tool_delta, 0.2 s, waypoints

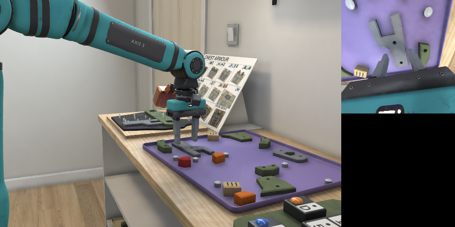R 47 296 1031, 0 100 0, -88 0 -48, 50. Base. Camera 333, 0 21 98, 100 0 0

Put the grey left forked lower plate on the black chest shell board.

R500499516 B500500500
